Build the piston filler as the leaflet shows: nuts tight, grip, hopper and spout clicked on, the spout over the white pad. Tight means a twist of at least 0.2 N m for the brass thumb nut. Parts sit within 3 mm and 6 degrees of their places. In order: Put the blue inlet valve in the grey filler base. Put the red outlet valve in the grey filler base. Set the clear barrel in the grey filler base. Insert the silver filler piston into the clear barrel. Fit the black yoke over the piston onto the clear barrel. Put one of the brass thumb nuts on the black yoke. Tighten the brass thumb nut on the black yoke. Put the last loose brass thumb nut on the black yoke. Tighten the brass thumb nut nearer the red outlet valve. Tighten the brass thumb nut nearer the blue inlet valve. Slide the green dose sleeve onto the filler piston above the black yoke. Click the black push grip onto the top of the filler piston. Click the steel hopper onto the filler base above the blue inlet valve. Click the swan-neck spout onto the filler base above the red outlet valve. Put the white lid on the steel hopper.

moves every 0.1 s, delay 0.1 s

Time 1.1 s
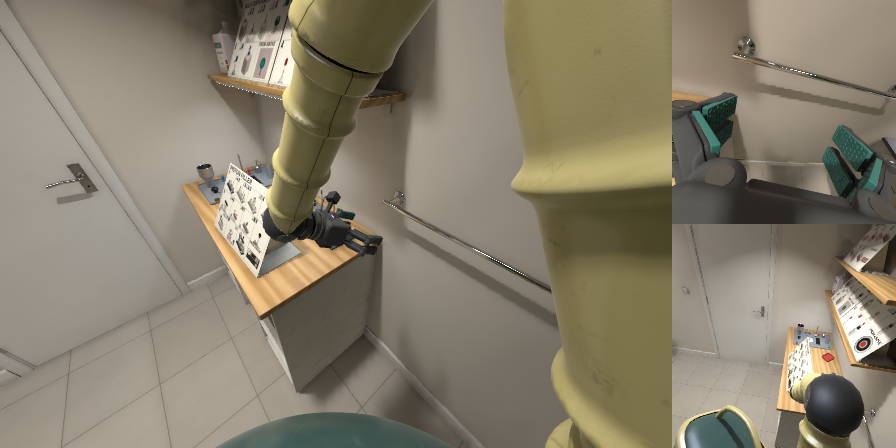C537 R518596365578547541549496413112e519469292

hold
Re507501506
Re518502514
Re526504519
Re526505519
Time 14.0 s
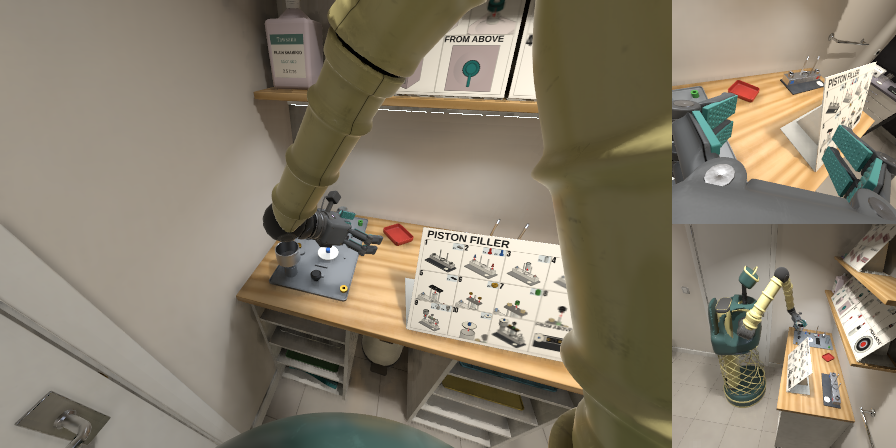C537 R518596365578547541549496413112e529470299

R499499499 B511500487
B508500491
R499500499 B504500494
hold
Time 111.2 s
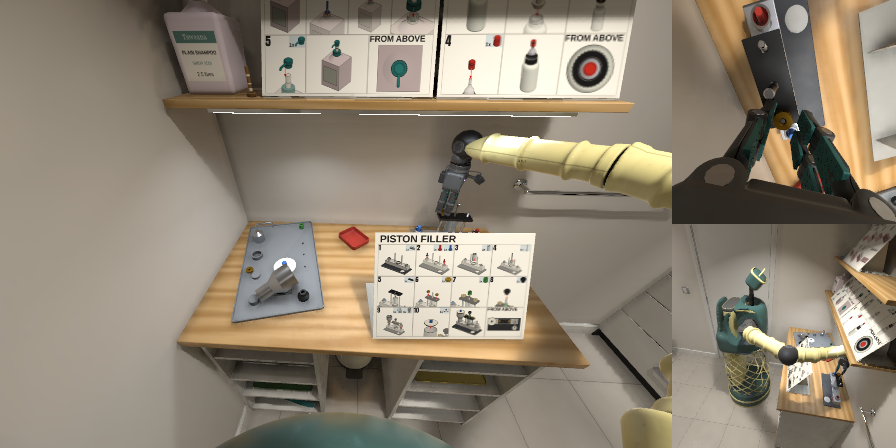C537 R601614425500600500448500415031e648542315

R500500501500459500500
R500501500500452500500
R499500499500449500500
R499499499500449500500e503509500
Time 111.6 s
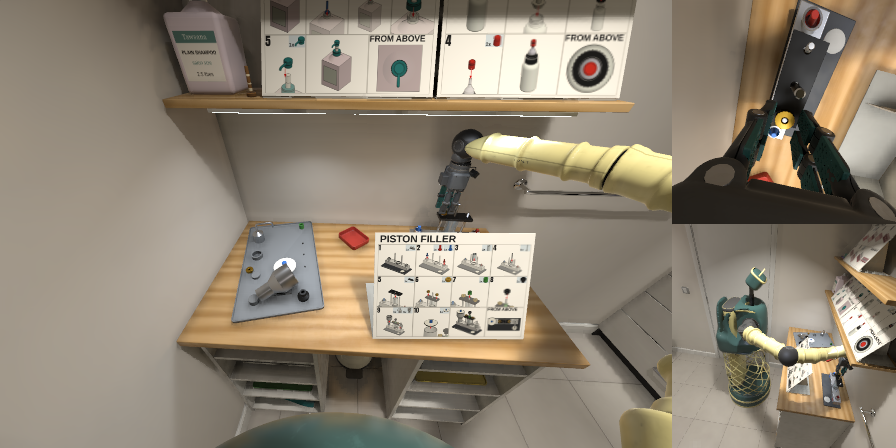C537 R601614425500600500513500401031e648544315

R499499500500449500500
R500500500500449500500
R499500500500449500500
R499499500500449500500
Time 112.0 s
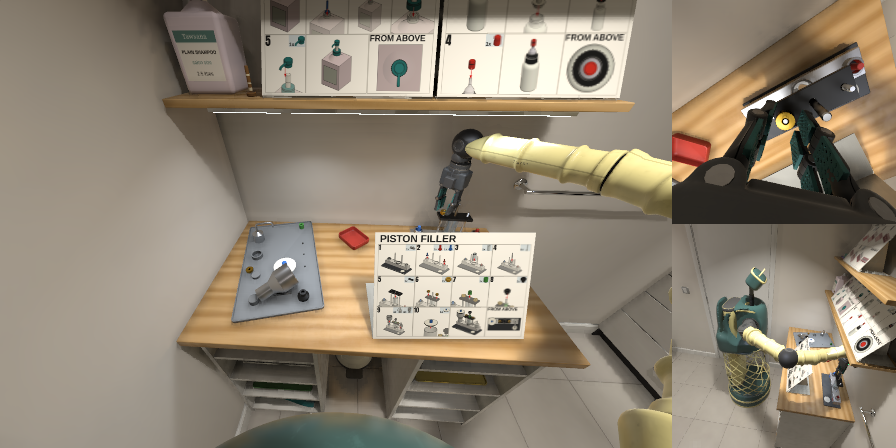C537 R601614425500600500578500437031e649547315

R499499500500449500500
R499499500501449500500e503508500
R499500500501448500500
R500500499500449500500
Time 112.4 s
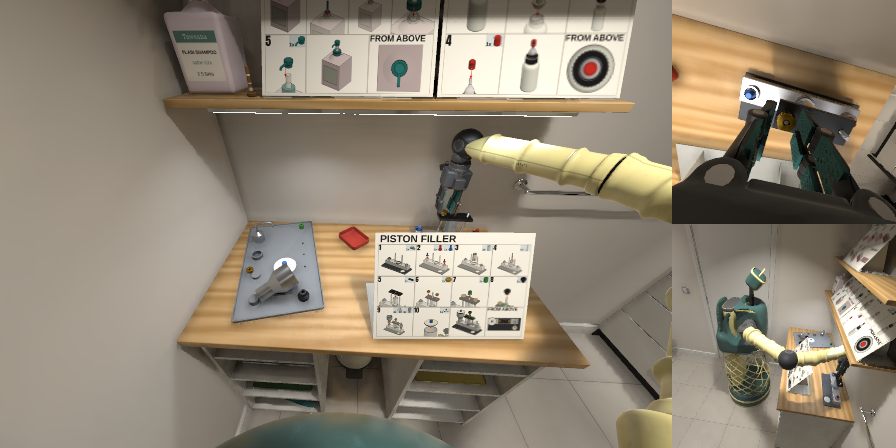C537 R601614425500600500600500510031e650549315

R500499499500449500500
R500500500500450500500
R500500500500449500500
R499500500500448500500e501508502
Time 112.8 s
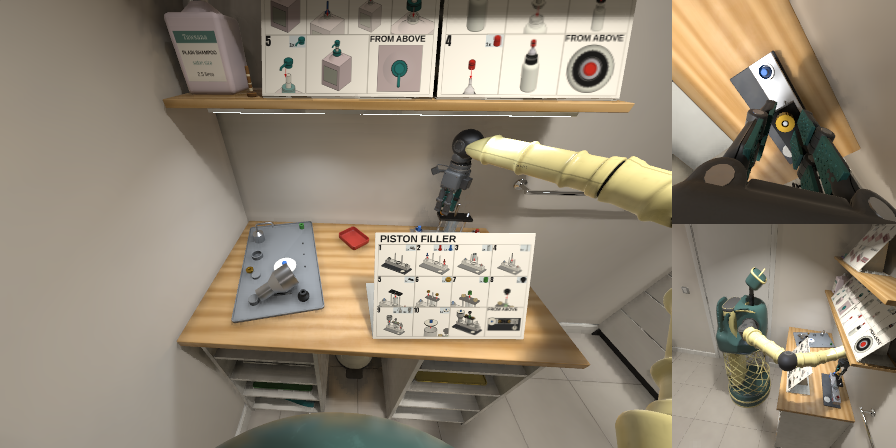C537 R601614425500600500566500575031e650551315

R499499499500448500500
R499499499500449500500
R499499500500449500500
R499500500500449499500
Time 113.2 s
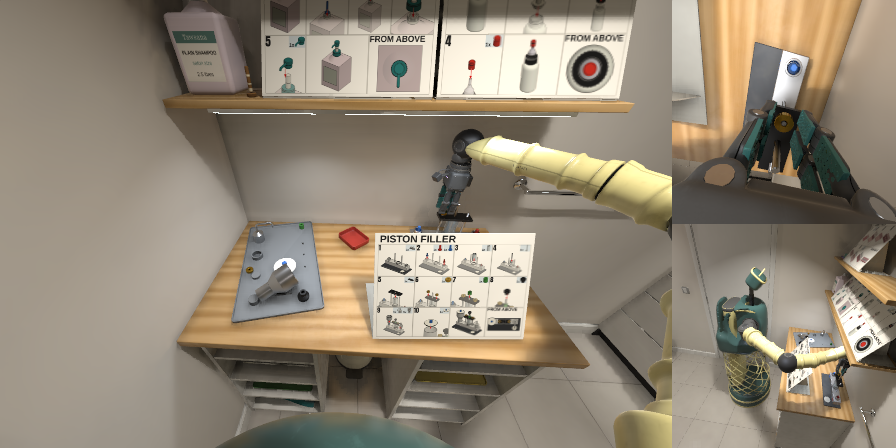C537 R601614425500600500495500600031e651553315

R499500500500449499500
R499499500500449500500e501507501
R499499500500448500500
R500500500500449500500
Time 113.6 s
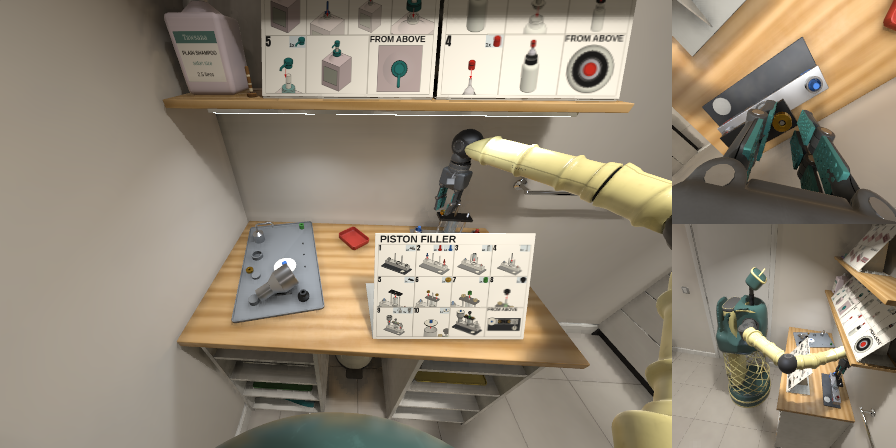C537 R601614425500600500427500568031e651556316

R499500500500450500500
R499500500500457500500
R499500500500465500500
R501503500500479500500
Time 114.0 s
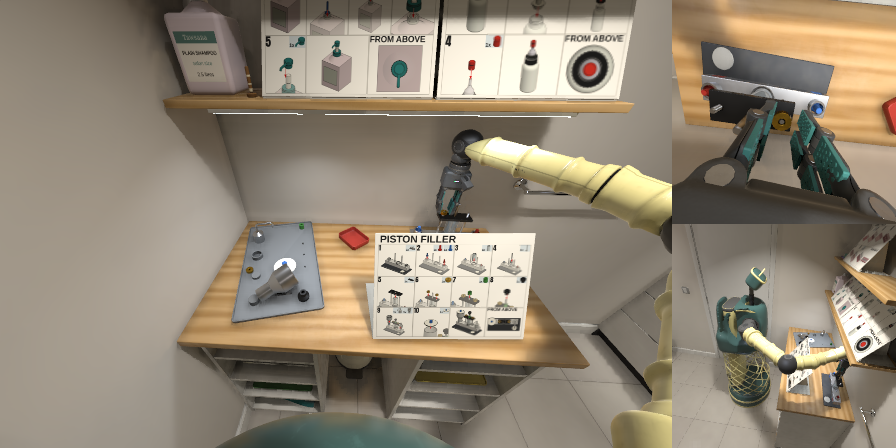C537 R601614425500600500400500510031e651557316

R502507499500492500500
R501507499
R500503500500500500483
hold
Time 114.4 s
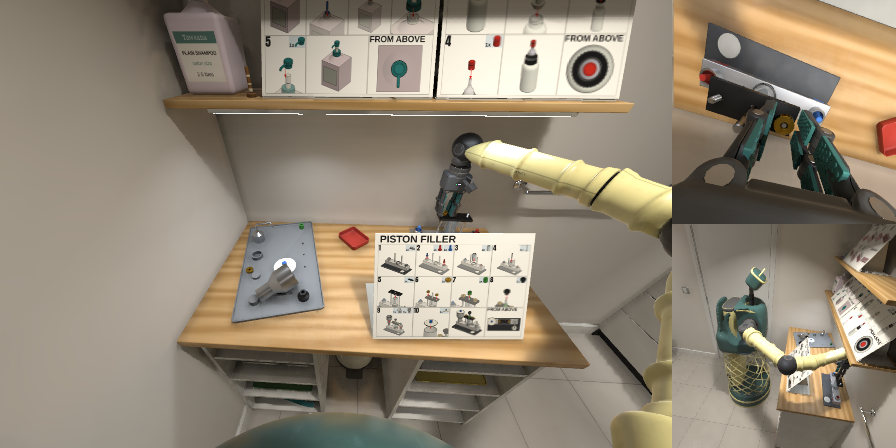C537 R602617425500600500400500502030e652558315

hold
hold
R499500500500502500500
R499500500500512499500
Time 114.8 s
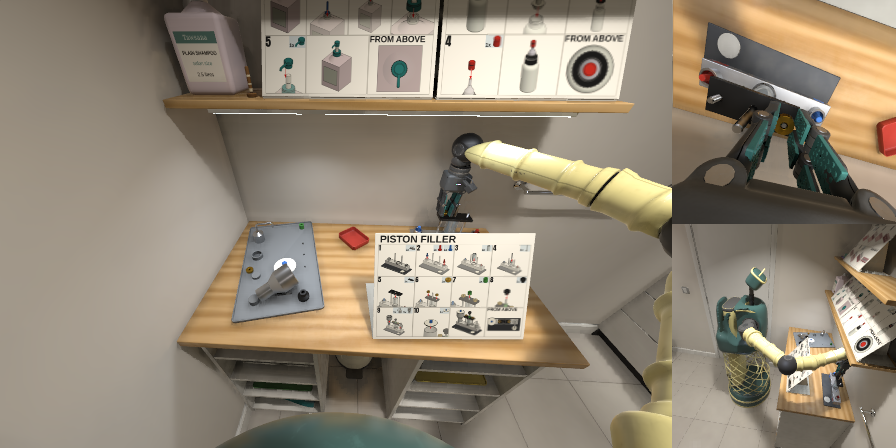C537 R602617425500600500400500504022e652558316

R499500500500525499500e500501500
R499500500500538500500
R500500500500547500500
R499500500500551500500
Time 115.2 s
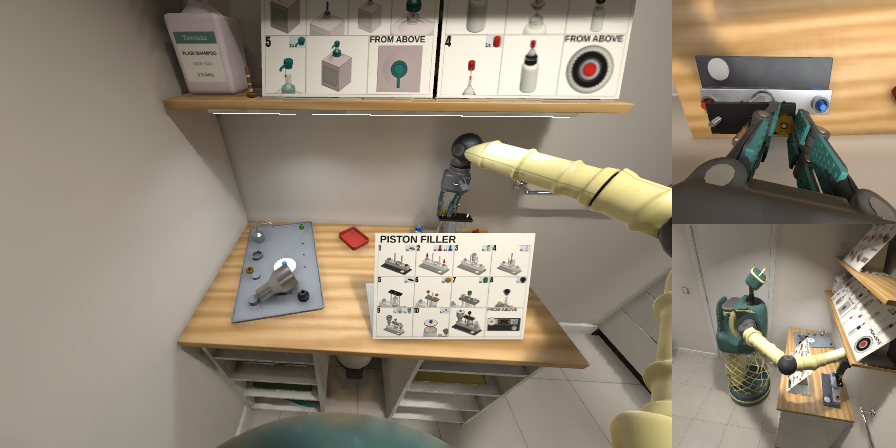C537 R602617425500600500415500553022e652557316

R499500500500551500500
R499500500500551500500e500498499
R499500500500551500500
R499500500500551500500
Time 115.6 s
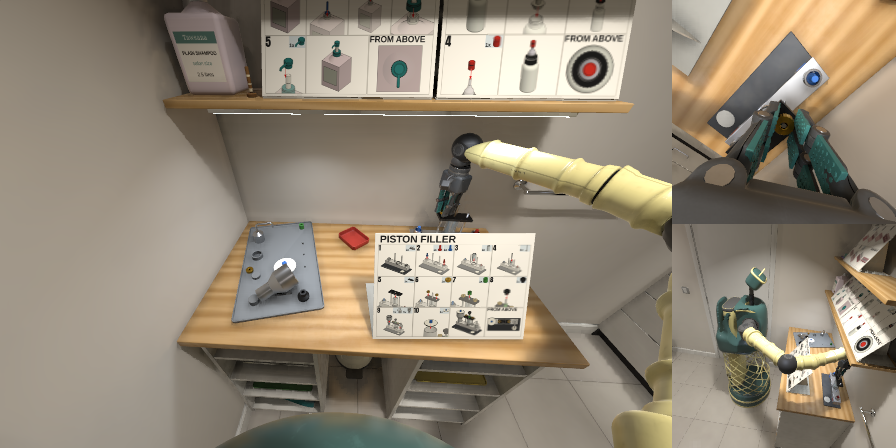C537 R602617425500600500476500597022e651555315

R499500500500551500500
R499500500500551500500
R499500500500551500500e500498499
R499500500500551500500
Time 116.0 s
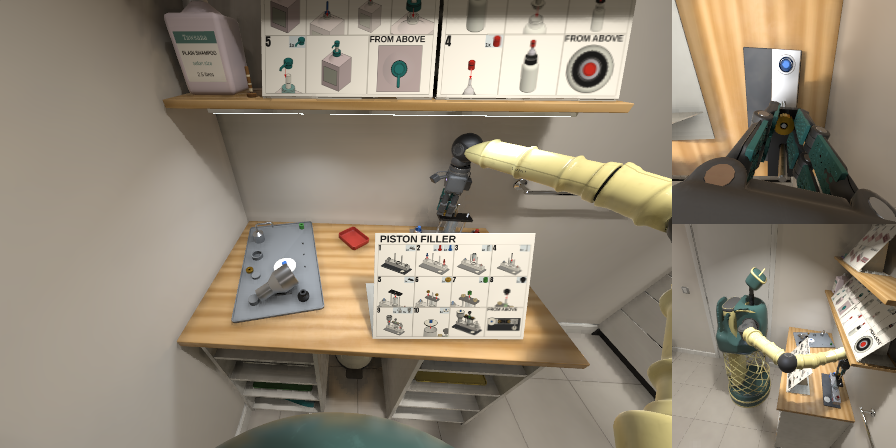C537 R602617425500600500550500586022e651553315

R499500500500551500500
R499500500500551500500
R499500500500551500500
R499500500500551500500e500498499
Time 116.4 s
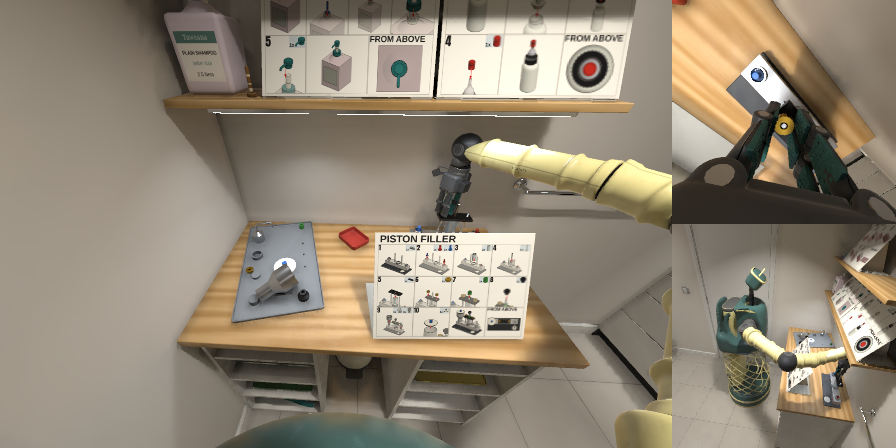C537 R602617425500600500596500527022e650551315

R499500500500551500500
R499500500500551500500
R499500500500551500500
R499500500500551500500
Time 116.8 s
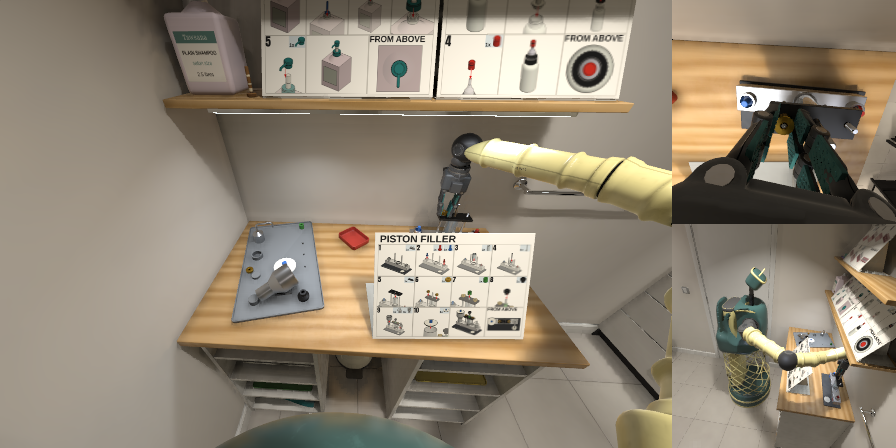C537 R602617425500600500588500453022e650549315

R499500500500551500500e499496500
R499500500500551500500
R499500500500551500500
R499500500500551500500
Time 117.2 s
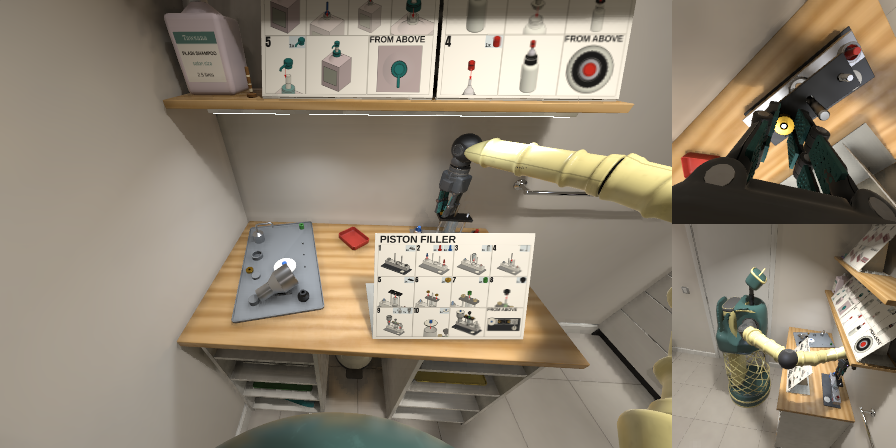C537 R602617425500600500531500405022e649547315

R500500500500552500500
R500500500500551500500e498495500
R500500500500546500500
R500499500500538500500
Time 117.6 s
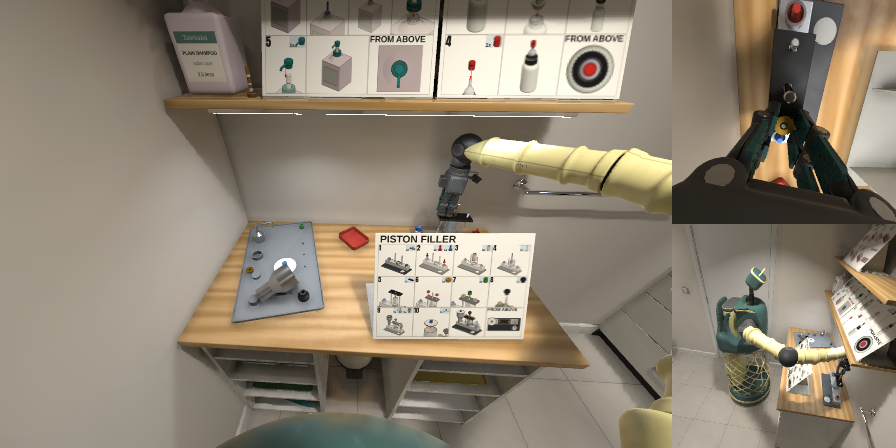C537 R602617425500600500459500409022e648544315

R500499499500525500500
R500499499500511500500
hold
hold
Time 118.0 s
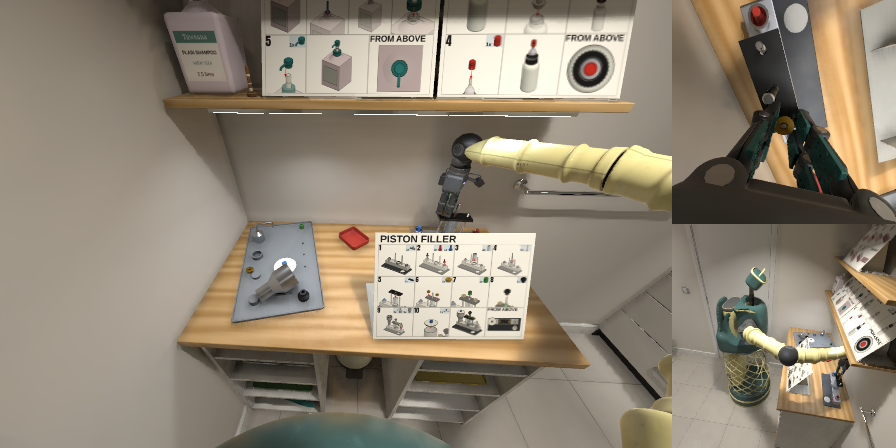C537 R602617425500600500439500421022e648543315

R500499499500500500514
R500499499500500500509
hold
hold
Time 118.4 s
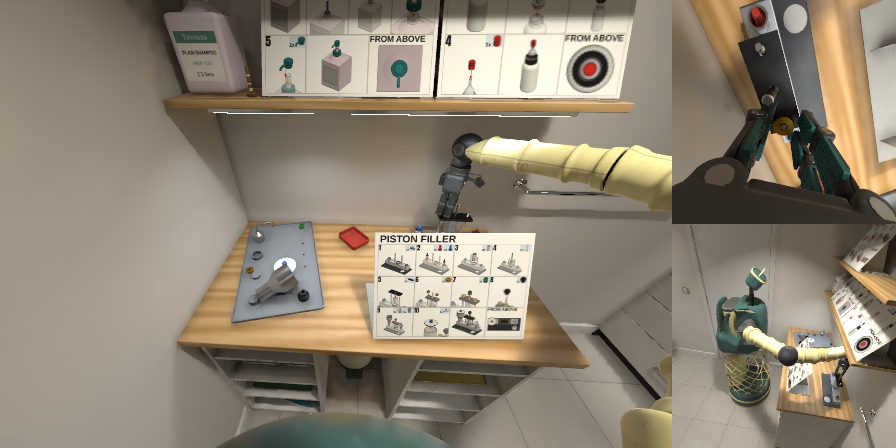C537 R602617425500600500439500421031e648543315

R498498501
R497494501
R496491500500497500500
R497493499500485500500
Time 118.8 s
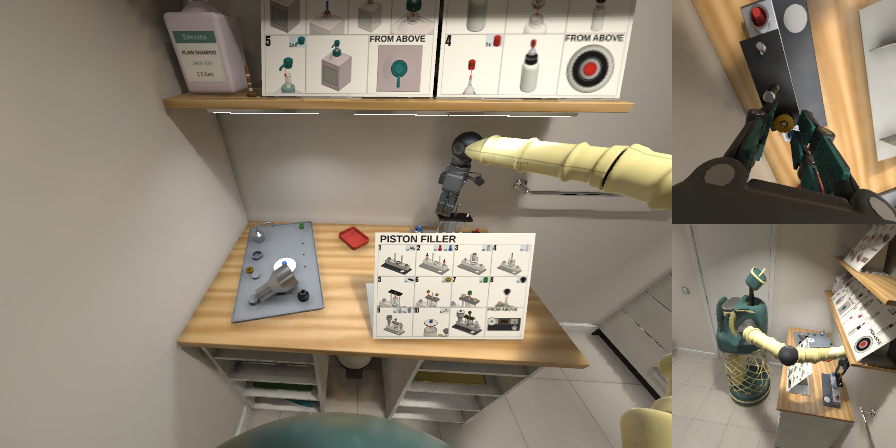C537 R601615425500600500440500420031e648542315

R499497500500471500500e502506500
R500500500500460500500
R499501500500453500500
R499499500500450500500
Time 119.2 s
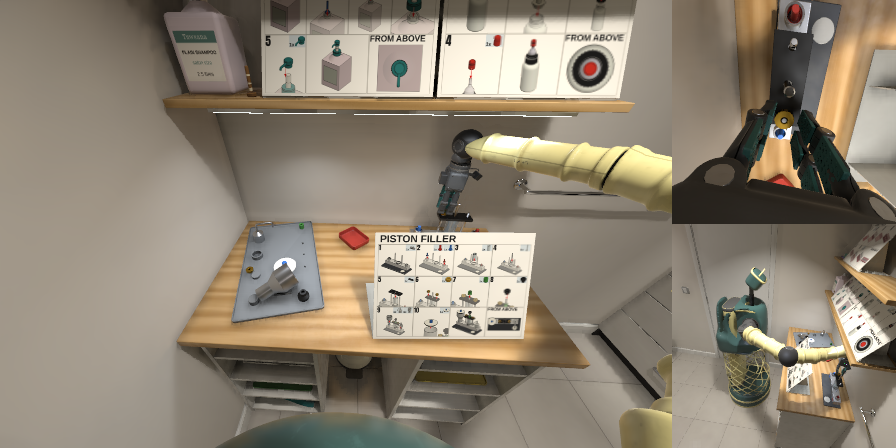C537 R601614425500600500492500400031e648544315

R499498500500449500500
R499499500500449500500
R499501500500448500500e503509500
R499500500500448500500
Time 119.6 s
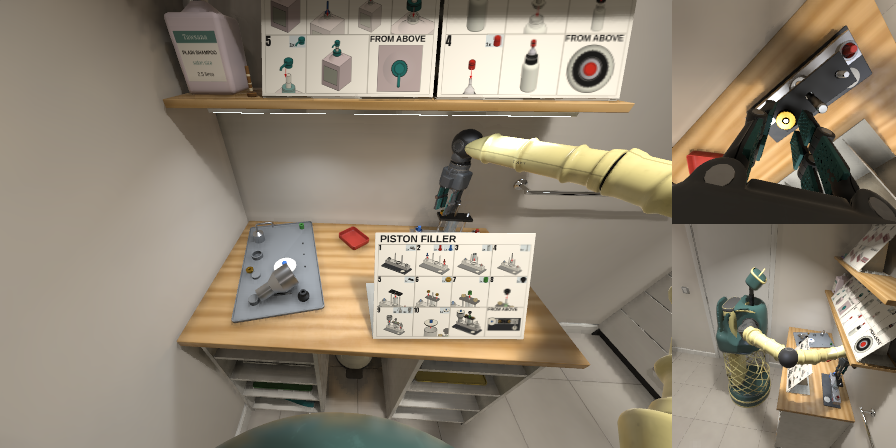C537 R601614425500600500564500423031e649547315

R500499499500449500500
R499499499501449500500
R499500499500449500500
R500500500500450500500e502508500
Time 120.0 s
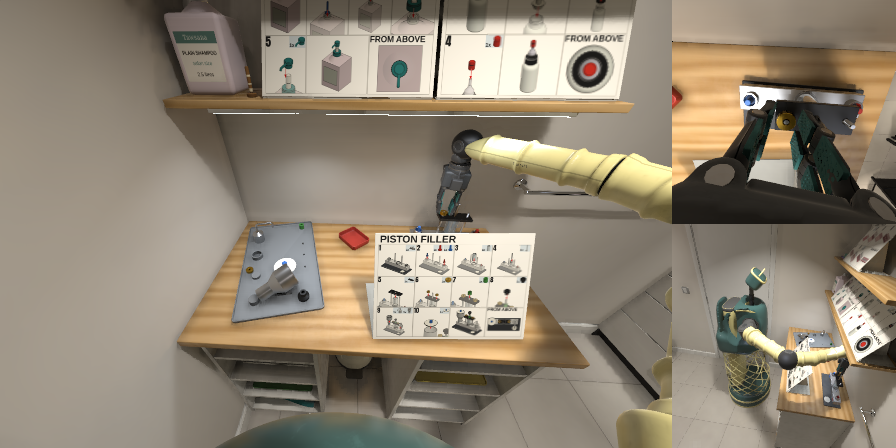C537 R601614425500600500599500488031e650549315

R500499500500449500500
R500500499500449500500
R499499500500450500500
R499500500500450500500
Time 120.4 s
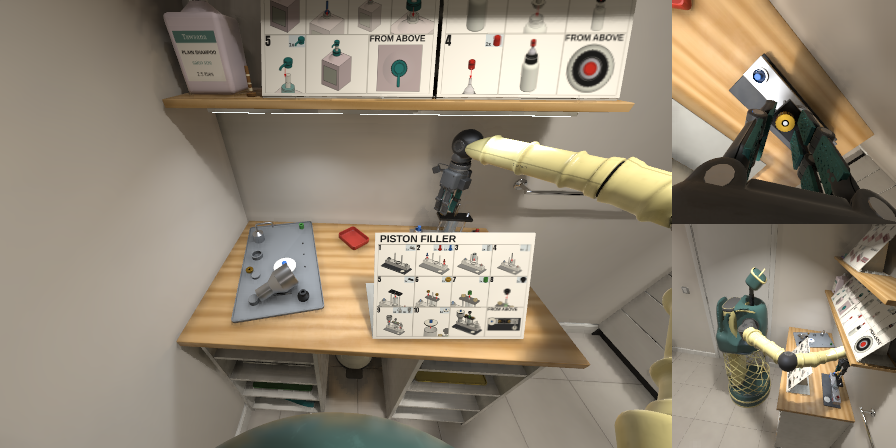C537 R601614425500600500580500561031e650551315

R499499500500449500500
R500499500500449500500e501506501
R499499500500449500500
R499500500500449500500
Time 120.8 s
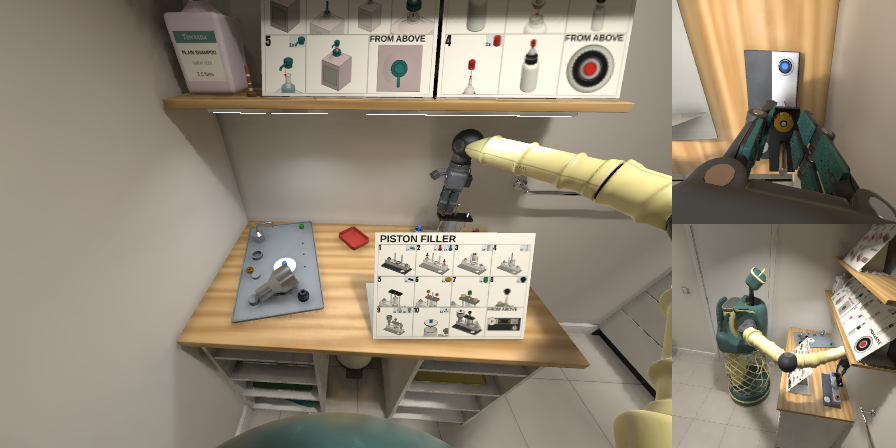C537 R601614425500600500515500599031e651554315

R499500500500449500500
R499499500500449500500
R499499500500449500500e501505500
R499500499500449500500
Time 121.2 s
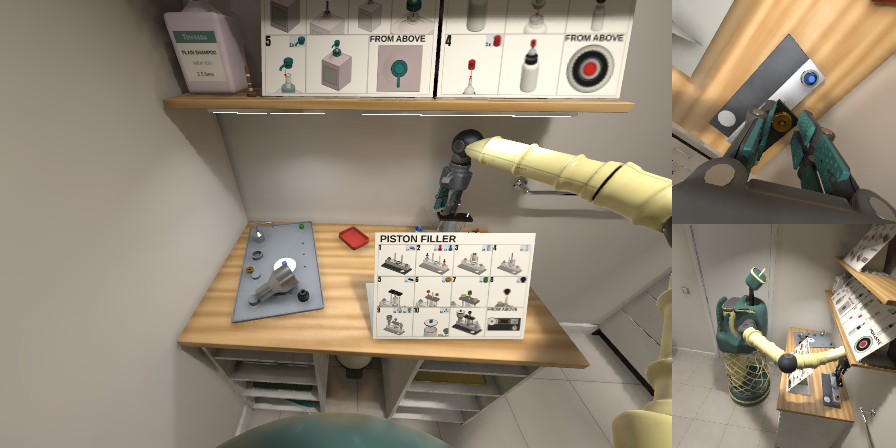C537 R601614425500600500451500587031e651554316

R499501499500449500500
R499500499500450500500
R499499500500455500500e501506500
R499499500500463500500
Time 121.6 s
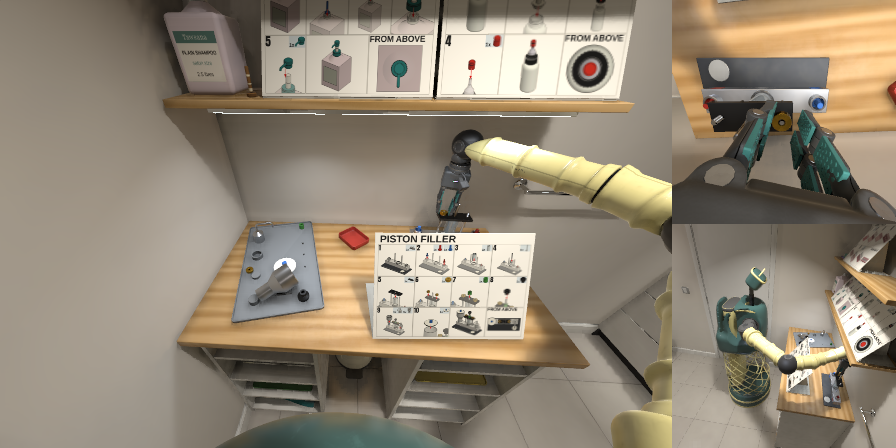C537 R601614425500600500403500522031e652557316

R500503500500478500500
R502507500500492499500
R502507500
R500504500500500500482
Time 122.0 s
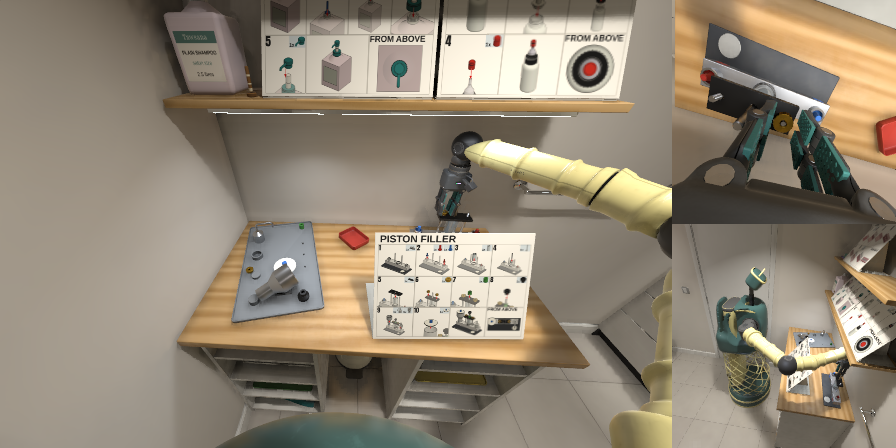C537 R602616425500600500400500502031e652558316

R499501499
hold
hold
R499499500500501500500
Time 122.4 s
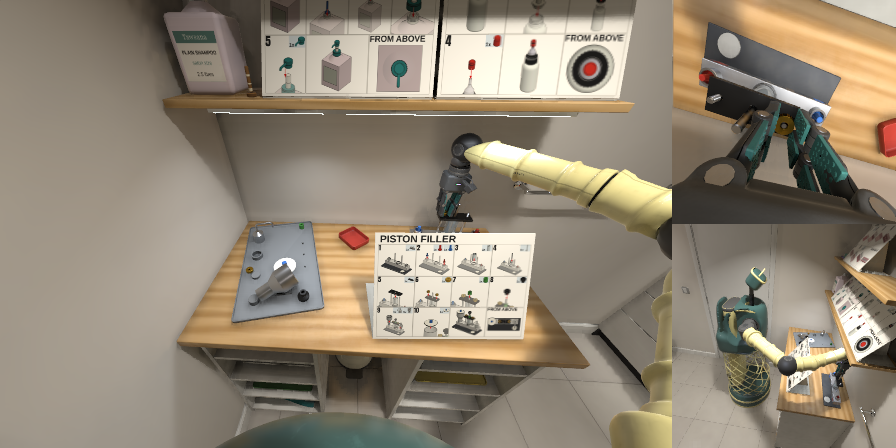C537 R602617425500600500400500502022e652559316

R499499500500511500500
R499499499500524500500
R499499499500537500500
R499499499500546500500
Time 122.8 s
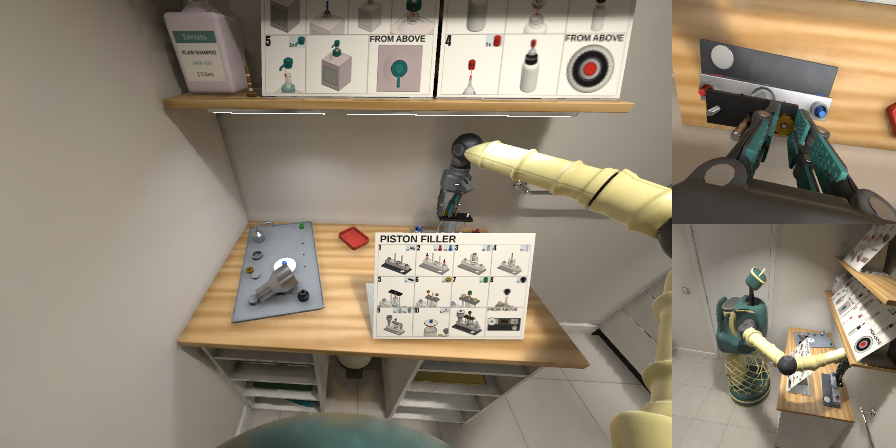C537 R602617425500600500406500535022e652558315

R499499499500550500500e500499500
R499499499500551500500
R499499499500551500500
R499499499500551500500
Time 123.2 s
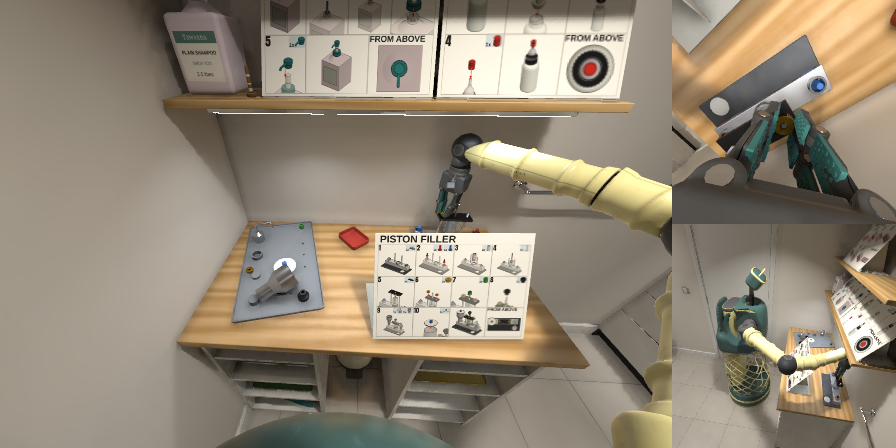C537 R602617425500600500456500590022e652556315

R499500500500551500500
R499499500500551500500
R499499500500551500500e500500500
R499499500500551500500
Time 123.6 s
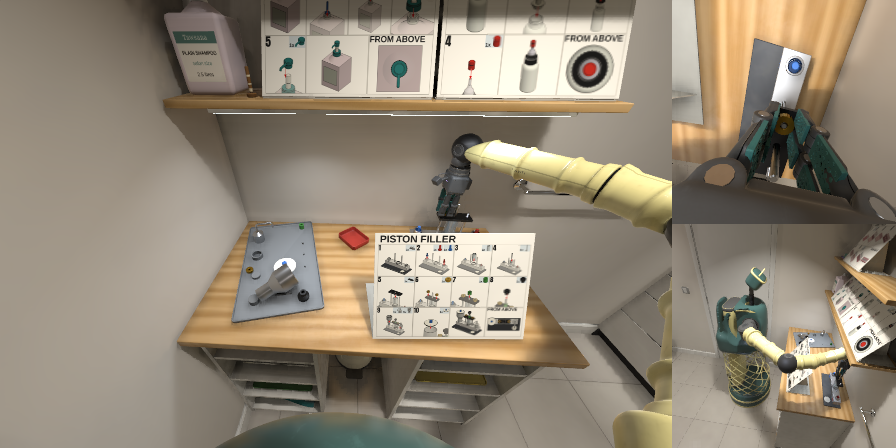C537 R602617425500600500531500595022e651555315

R499499500500551500500
R499499500500551500500
R499499500500552500500
R499499500500551500500
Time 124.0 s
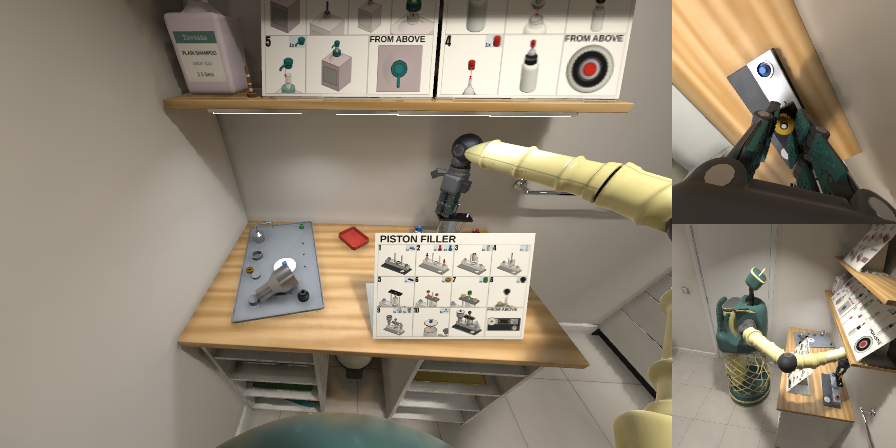C537 R602617425500600500588500547022e651553315

R499499500500551500500
R499499500500551500500e499497500
R500499500500551500500
R500499500500551500500
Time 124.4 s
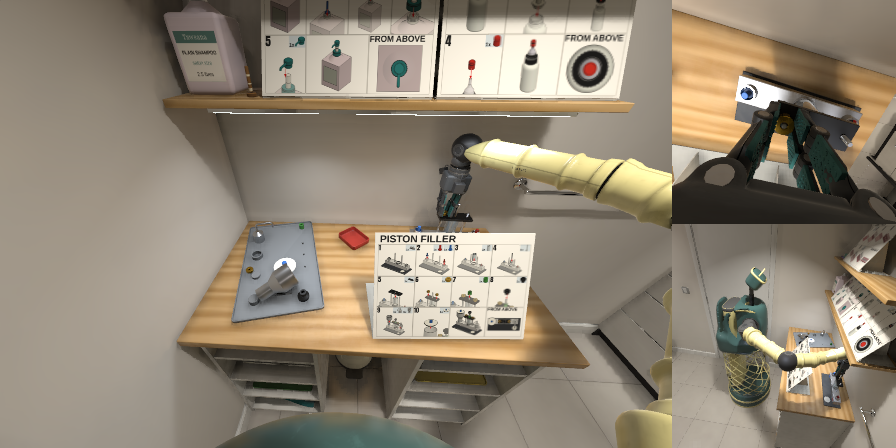C537 R602617425500600500596500473022e650550315

R499499500500551500500
R499499500500551500500
R500499499500552500500e499497501
R500499499500552500500
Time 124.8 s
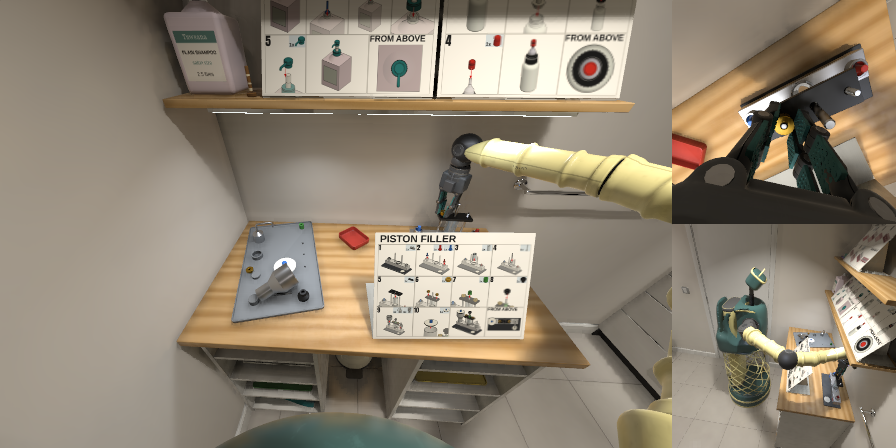C537 R602617425500600500550500413022e650548315

R499499500500550500500
R500499499500550500500
R500499499500552500500
R500499499500547500500e499496500
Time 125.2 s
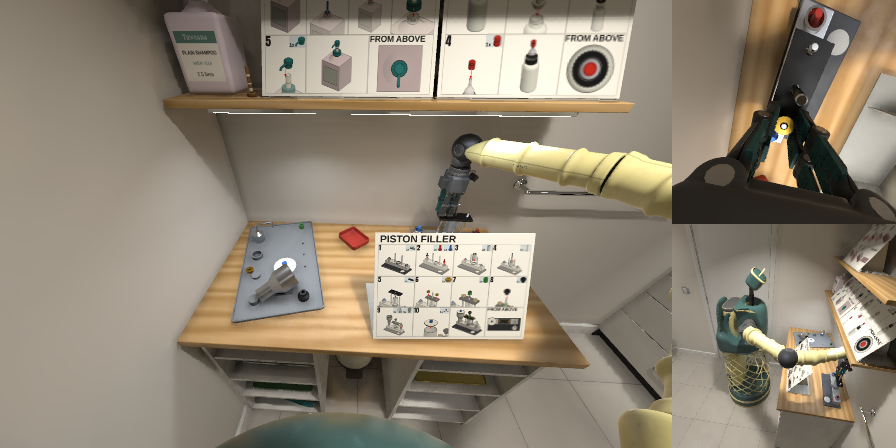C537 R602617425500600500476500403022e649545314

R500499499499539500500
R500499499499527500500
R500499499500512499500
hold
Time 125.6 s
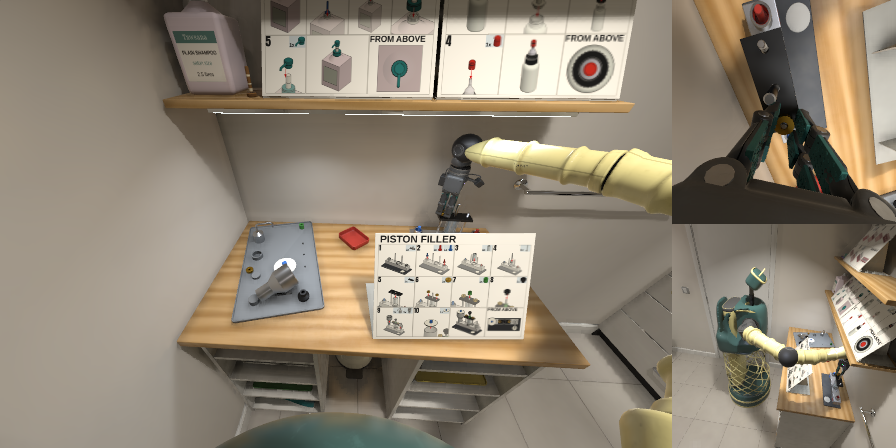C537 R602617425500600500439500421022e649544315

hold
R500499499500500500514
R499499500500500500509
R499499500
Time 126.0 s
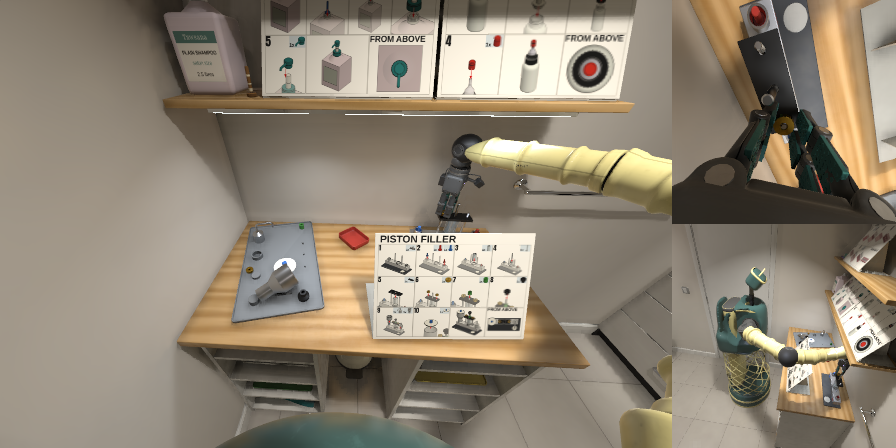C537 R602617425500600500439500421032e649544315

hold
hold
R498495500
R497490500500497500500
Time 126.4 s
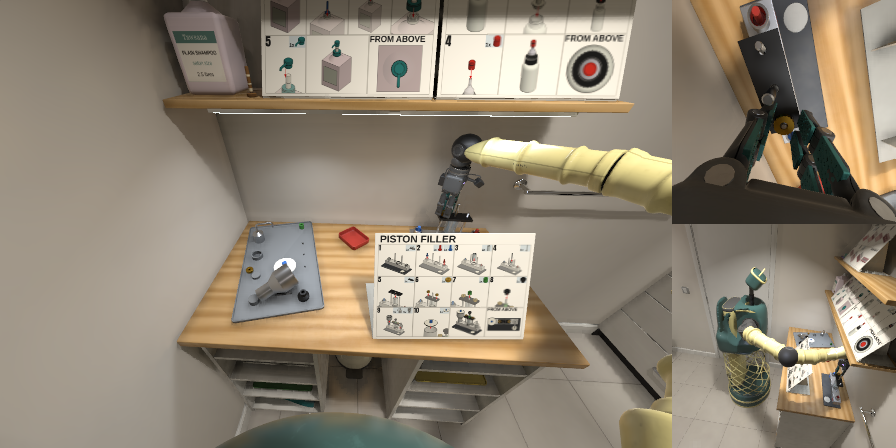C537 R602616425500600500439500421031e648544315

R498491500500486500500
R499496500500473500500
R500500500500461500500
R500500500500453500500
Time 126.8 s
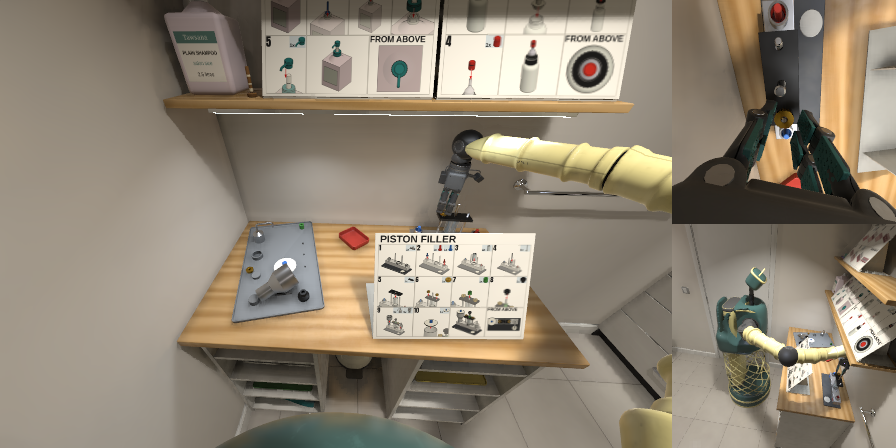C537 R601614425500600500472500404031e648544315

R499500500500450499500e502509501
R498499499500449499500
R499500499500449500500
R500499500500449500500
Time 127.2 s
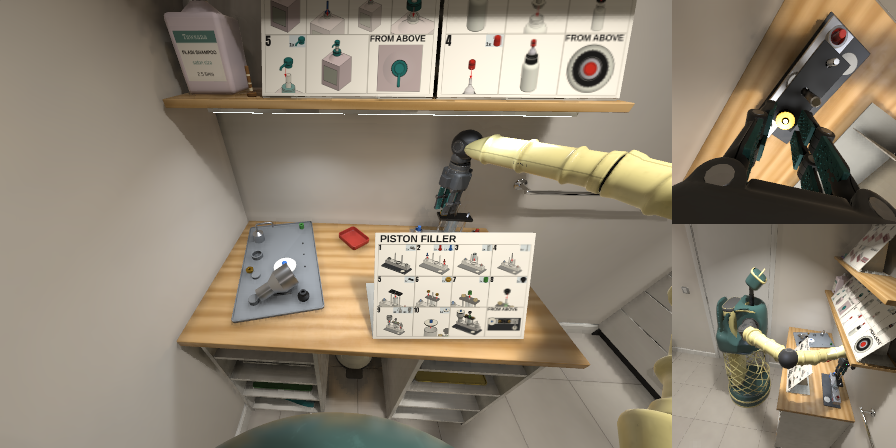C537 R601614425500600500546500411031e649547315

R500500500500449500500
R499500500500449500500
R499500500500449500500e502508501
R499499500500450500500
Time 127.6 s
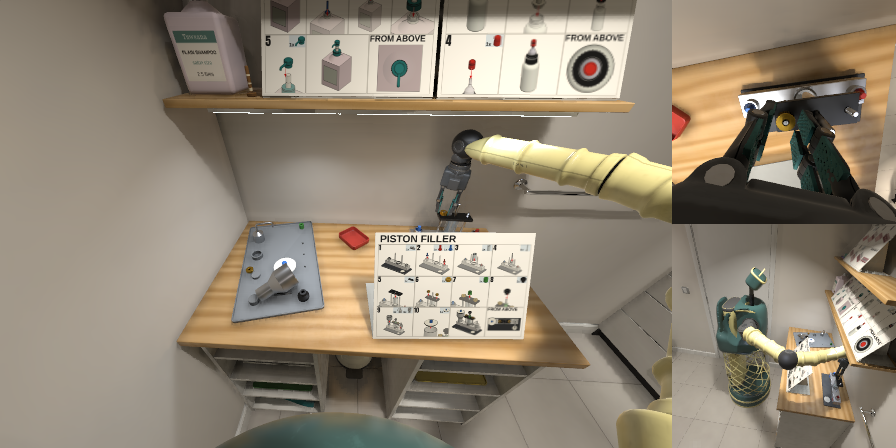C537 R601614425500600500595500468031e650550315

R500499500500449500500
R500500499500449500500
R499500499500449500500
R499499500500449500500
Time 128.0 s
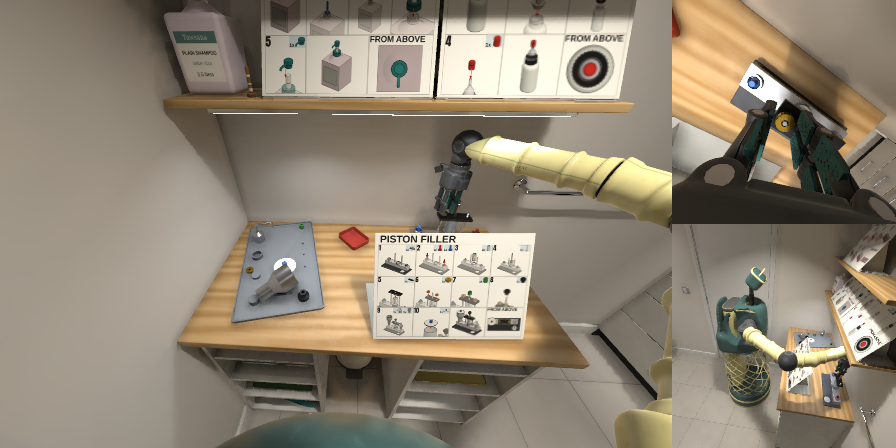C537 R601614425500600500591500543031e650551315

R499499500500449500500e501507501
R499499499500450500500
R499500499500450500500
R499500500500449500500
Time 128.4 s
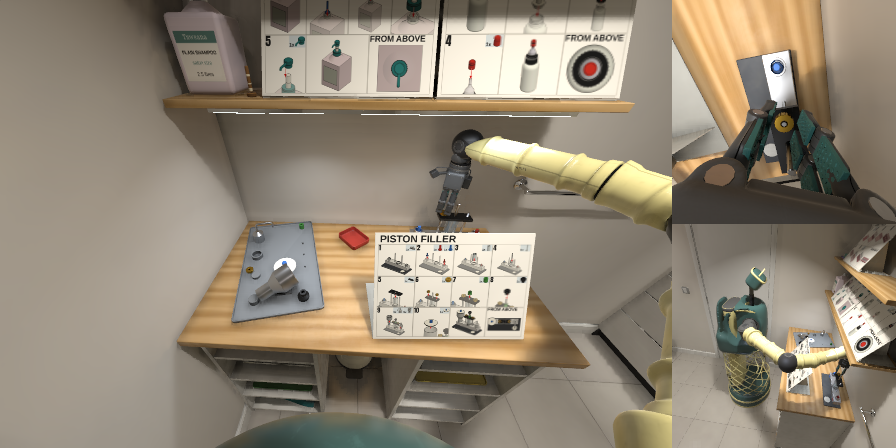C537 R601614425500600500536500593031e651554315

R499500500500449500500
R499499500500448500500
R499499500500449500500e501508501
R499499499500450500500
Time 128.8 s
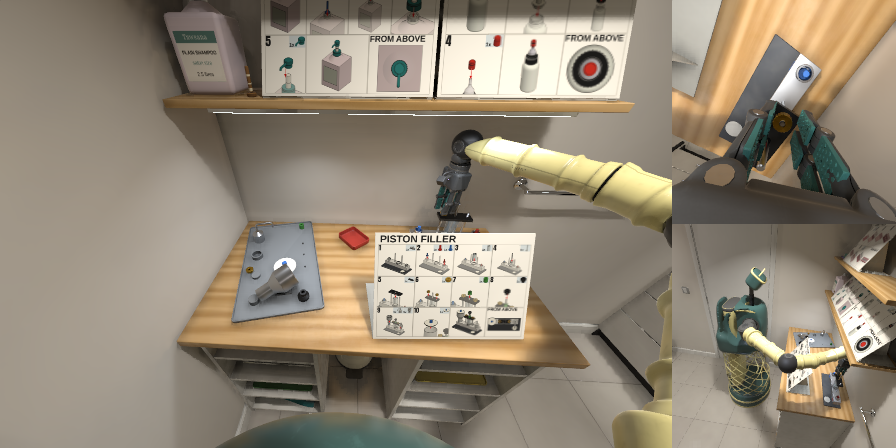C537 R601614425500600500461500592031e651556316

R499501499500449500500
R499500500500448500500
R499499500500449500500
R499499500500455500500
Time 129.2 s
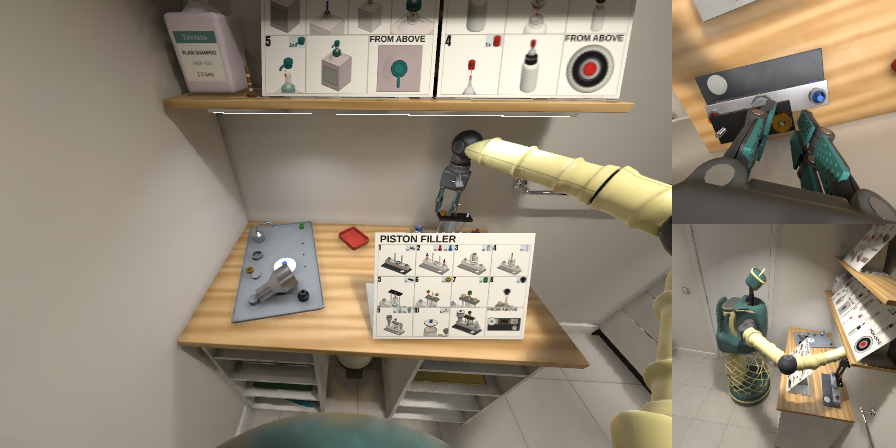C537 R601614425500600500408500539031e651557316

R499499500500462500500
R500502500500476500500
R501507499
R502508499500498500500
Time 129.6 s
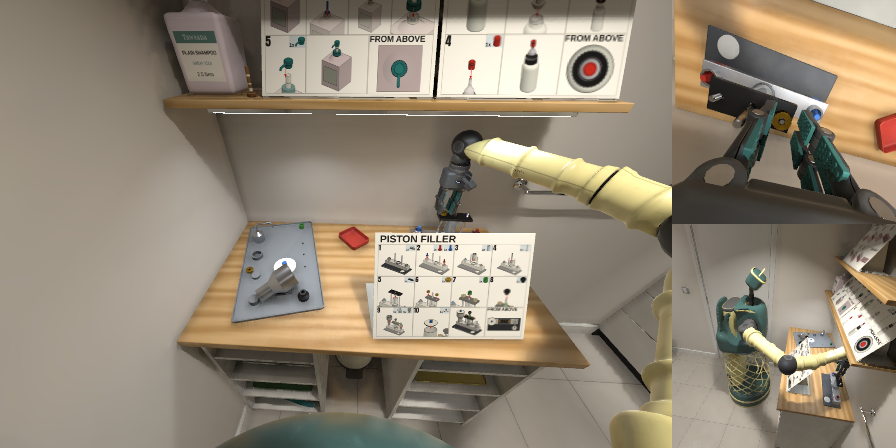C537 R602616425500600500400500503031e652558316

R501505499501500500483
hold
hold
hold
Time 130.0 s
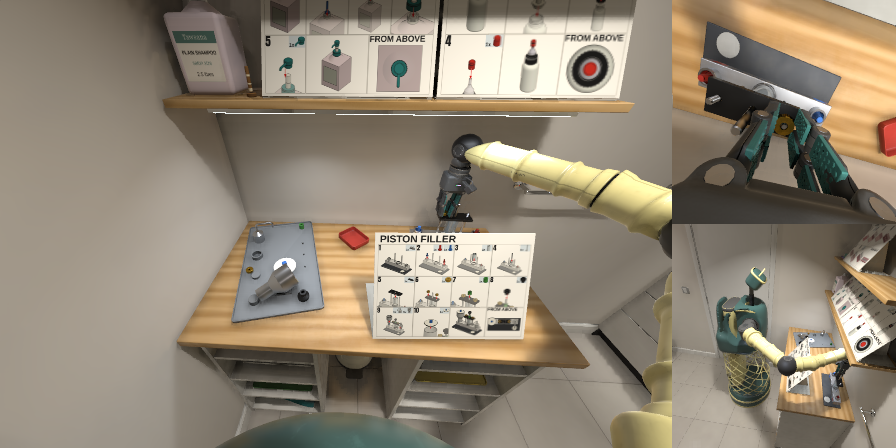C537 R602617425500600500400500503022e652558315

hold
R499499500500509500500
R499499500499523500500e499501501
R499498500500536500500
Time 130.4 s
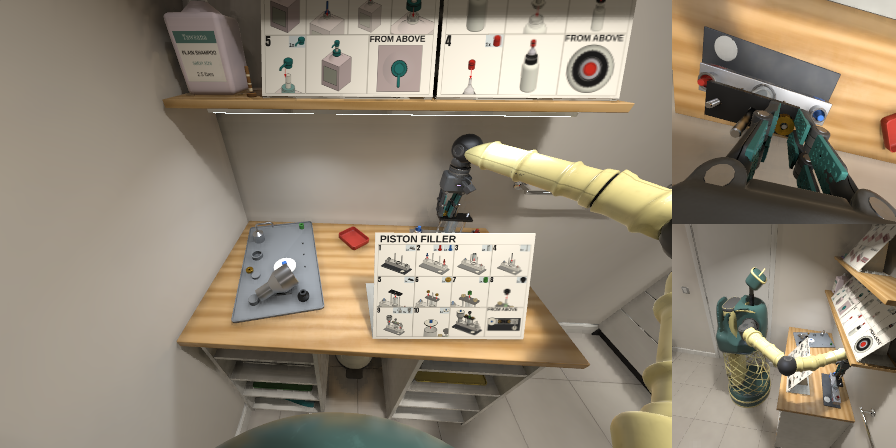C537 R602617425500600500402500519022e652558315

R499498500500545500500
R499498500500550500500
R499498500500551500500e499498501
R499498500500551500500
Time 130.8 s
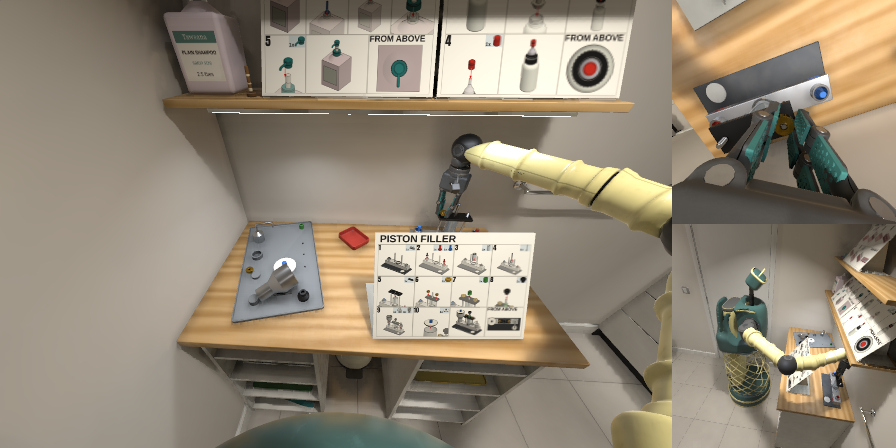C537 R602617425500600500438500579022e652557315

R499498499500551500500
R499499499500552500500
R499499500500551500500
R499499500500551500500e499498501
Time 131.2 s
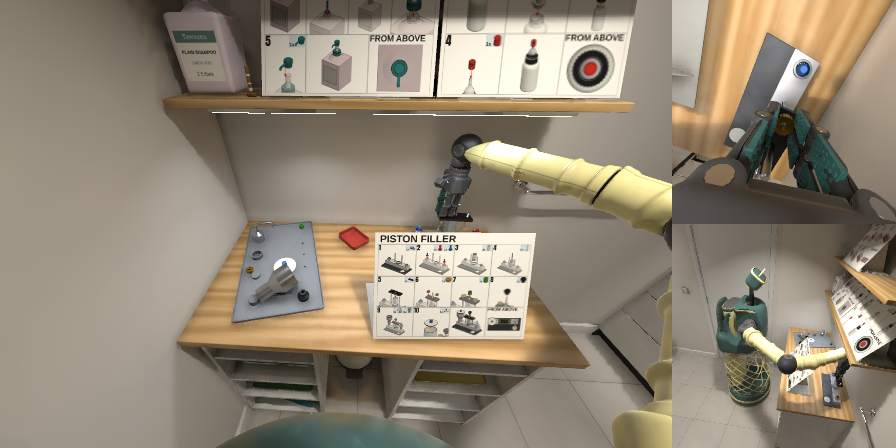C537 R602617425500600500510500600022e651555315

R499499500500551500500
R499499500500551500500
R499499500500551500500
R499499500500551500500
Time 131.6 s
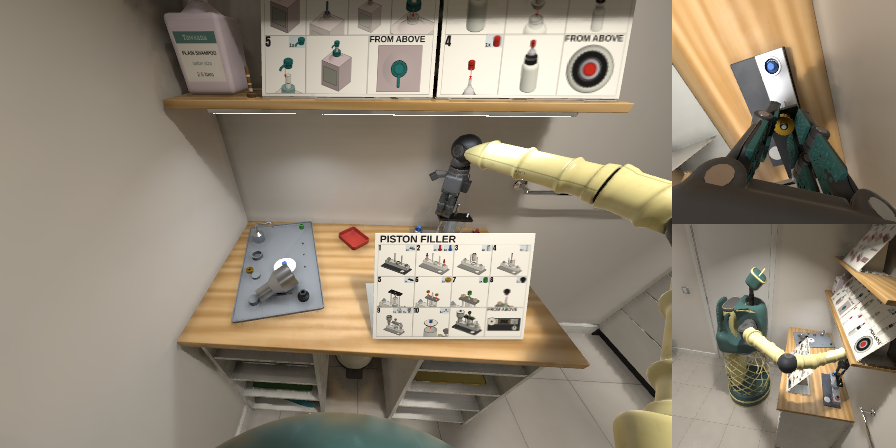C537 R602617425500600500577500564022e651554315

R499499500500550500500e499499501
R499499500500551500500
R499499500500552500500
R499499500500551500500
